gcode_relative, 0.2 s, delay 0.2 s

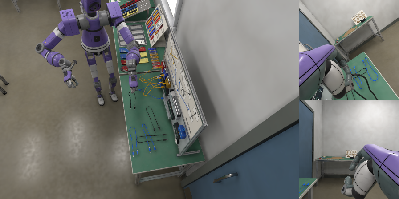R 521 -285 308, 71 33 -62, 70 -44 57, 9, tips 18 30 106, 18 64 108, 6 44 74, -10 40 66. L 698 103 288, 29 -6 -96, -93 21 -29, 0, tips 17 -38 107, 19 -51 108, 7 -45 63, -10 -44 55. Base. Camera 1486 -201 1576, -45 27 -85, 39 92 8

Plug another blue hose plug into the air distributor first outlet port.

G4 P0
